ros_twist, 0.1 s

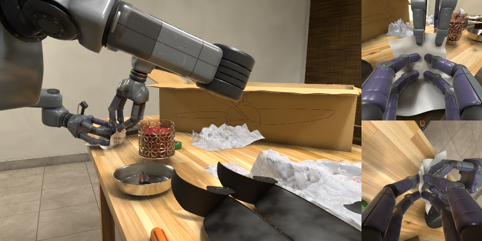R 513 -59 83, -2 37 -93, -3 93 37, 0, tips 22 -6 178, 22 11 177, -22 7 178, -22 -9 178. L 523 -3 34, 11 -96 -27, -99 -11 0, 8, tips 22 14 176, 22 -13 176, -22 -14 176, -22 13 175. Camera -379 -660 296, 91 38 -18, 39 -92 0

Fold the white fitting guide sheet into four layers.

right_twist: {linear: {x: -0.002, y: 0.009, z: 0.006}, angular: {x: -0.05, y: 0.03, z: 0.00}}
right_gripper: {position: 0.000}
right_thumb: {thumb_x: 0.000, thumb_y: 0.000, thumb_z: 0.000}
right_index: {index_x: 0.000, index_y: 0.000, index_z: 0.000}
right_middle: {middle_x: 0.000, middle_y: 0.000, middle_z: 0.000}
right_ring: {ring_x: 0.000, ring_y: 0.000, ring_z: 0.000}
left_twist: {linear: {x: 0.002, y: -0.005, z: 0.001}, angular: {x: 0.00, y: 0.00, z: 0.00}}
left_gripper: {position: 0.018}
left_thumb: {thumb_x: 0.000, thumb_y: 0.018, thumb_z: 0.000}
left_index: {index_x: 0.000, index_y: -0.017, index_z: 0.000}
left_middle: {middle_x: 0.000, middle_y: 0.000, middle_z: 0.000}
left_ring: {ring_x: 0.000, ring_y: 0.034, ring_z: -0.001}
